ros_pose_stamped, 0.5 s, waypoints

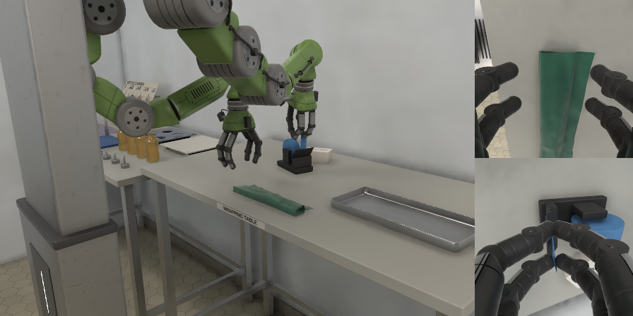R 650 92 1019, 11 21 -97, 23 95 23, 0, tips 19 -5 147, 18 5 148, -18 8 148, -18 -6 148. L 419 108 974, -1 -1 -100, 100 1 -1, 65, tips 18 41 147, 18 -41 147, -18 -41 147, -18 41 147. Base. Camera -327 -847 1321, 59 76 -27, 78 -62 -4
right_pose: {position: {x: 0.6500, y: 0.0915, z: 1.0185}, orientation: {x: 0.121, y: 0.985, z: 0.112, w: 0.042}}
right_gripper: {position: 0.0000}
right_thumb: {thumb_x: 0.0186, thumb_y: -0.0048, thumb_z: 0.1470}
right_index: {index_x: 0.0184, index_y: 0.0053, index_z: 0.1476}
right_middle: {middle_x: -0.0184, middle_y: 0.0081, middle_z: 0.1484}
right_ring: {ring_x: -0.0184, ring_y: -0.0063, ring_z: 0.1483}
left_pose: {position: {x: 0.4189, y: 0.1080, z: 0.9743}, orientation: {x: 0.705, y: 0.709, z: -0.005, w: 0.000}}
left_gripper: {position: 0.0652}
left_thumb: {thumb_x: 0.0183, thumb_y: 0.0406, thumb_z: 0.1466}
left_index: {index_x: 0.0184, index_y: -0.0405, index_z: 0.1467}
left_middle: {middle_x: -0.0184, middle_y: -0.0406, middle_z: 0.1465}
left_ring: {ring_x: -0.0184, ring_y: 0.0406, ring_z: 0.1468}
base: {forward: 0.0000, left: 0.0000, turn_left: 0.000}

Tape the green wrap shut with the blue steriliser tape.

right_pose: {position: {x: 0.6497, y: 0.0930, z: 1.0275}, orientation: {x: 0.124, y: 0.984, z: 0.114, w: 0.054}}
right_gripper: {position: 0.0001}
right_thumb: {thumb_x: 0.0186, thumb_y: 0.0110, thumb_z: 0.1386}
right_index: {index_x: 0.0184, index_y: -0.0182, index_z: 0.1349}
right_middle: {middle_x: -0.0184, middle_y: -0.0168, middle_z: 0.1347}
right_ring: {ring_x: -0.0184, ring_y: 0.0190, ring_z: 0.1346}
left_pose: {position: {x: 0.4185, y: 0.1078, z: 0.9745}, orientation: {x: 0.705, y: 0.709, z: -0.006, w: -0.002}}
left_gripper: {position: 0.0655}
left_index: {index_x: 0.0184, index_y: -0.0409, index_z: 0.1468}
left_middle: {middle_x: -0.0184, middle_y: -0.0409, middle_z: 0.1466}
left_ring: {ring_x: -0.0184, ring_y: 0.0409, ring_z: 0.1468}
base: {forward: -0.0001, left: 0.0000, turn_left: 0.000}
